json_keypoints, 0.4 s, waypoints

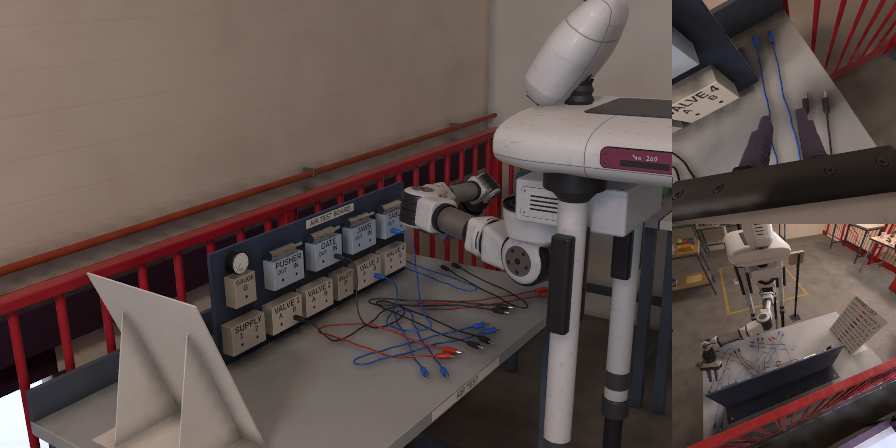R 743 -515 128, 62 -17 -77, -27 -96 0, 28. Base. Camera -361 1349 824, 61 -74 -29, -78 -62 -4
{"arm": {"points": [668.5, -494.5, 219.6, 749.5, -491.9, 127.8, 736.4, -538.6, 127.8]}, "base": [0.0, 0.0, 0.000]}

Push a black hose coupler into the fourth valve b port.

{"arm": {"points": [655.1, -551.5, 156.4, 735.7, -559.5, 64.6, 716.8, -604.1, 64.7]}, "base": [0.2, -0.1, 0.000]}
